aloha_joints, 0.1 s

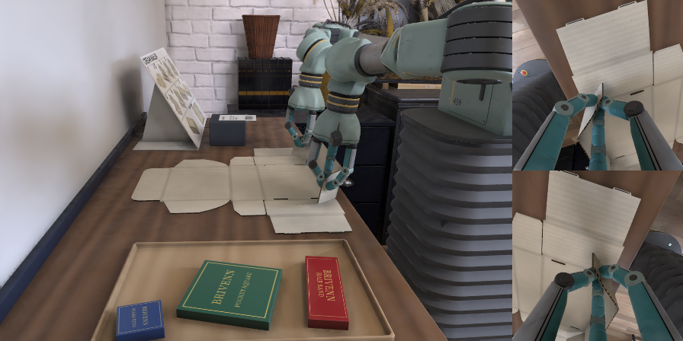R joints 99 39 -97 116 -122 100 61, 465 -153 56, 12 2 -99, -97 23 -11, 0, tips 0 -5 146, 9 6 146, -5 4 146. L joints 105 36 -106 116 -115 91 65, 465 144 56, 12 -2 -99, 97 23 11, 0, tips 0 7 146, 8 -4 147, -5 -1 145. Torso joints 304. Base. Camera 681 941 370, -8 -94 -34, -100 9 1
[1.836, 0.634, -1.846, 2.023, -2.011, 1.581, 1.134, 0.00, 0.000, 0.007, 0.146, 0.008, -0.004, 0.147, -0.005, -0.001, 0.145, 1.727, 0.672, -1.700, 2.030, -2.123, 1.738, 1.057, 0.00, 0.000, -0.005, 0.146, 0.009, 0.006, 0.146, -0.005, 0.004, 0.146, 0.304, 0.000, 0.000, 0.000]

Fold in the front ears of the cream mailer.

[1.871, 0.535, -1.892, 1.949, -1.948, 1.539, 0.620, 0.23, 0.000, -0.017, 0.129, -0.026, 0.015, 0.117, 0.024, 0.014, 0.120, 1.777, 0.580, -1.766, 1.951, -2.052, 1.681, 0.548, 0.23, 0.000, 0.020, 0.128, -0.021, -0.012, 0.120, 0.023, -0.013, 0.119, 0.304, 0.000, 0.000, 0.000]
